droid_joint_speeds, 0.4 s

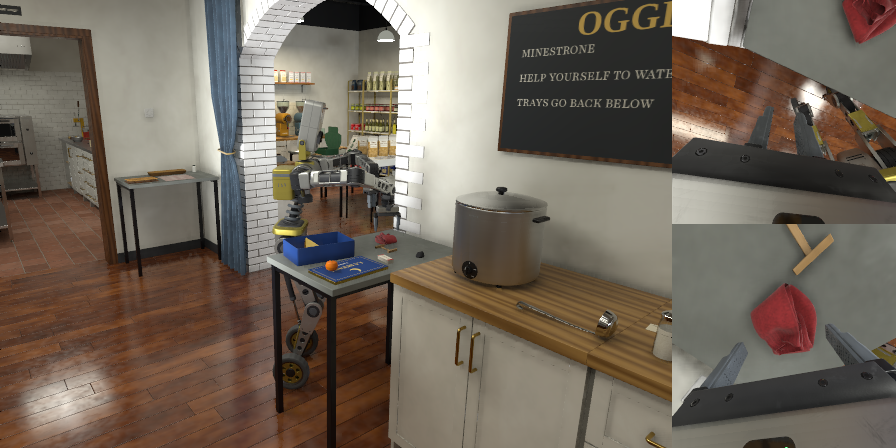R joints 98 21 -115 84 -78 69 -48, 486 -80 75, -1 3 -100, -96 -29 0, 110. L joints 101 41 -101 112 96 -84 34, 399 140 149, 0 0 -100, -59 -81 0, 30. Torso joints 444. Base. Camera 469 -2540 743, -10 96 -25, 99 10 0

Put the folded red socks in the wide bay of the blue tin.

[-0.23, 0.11, 0.01, -0.05, -0.02, -0.23, -0.14, 0.00, 0.00, 0.01, 0.00, 0.00, 0.00, 0.00, 0.00, 0.73, 0.000, 0.000, 0.000, 0.000]
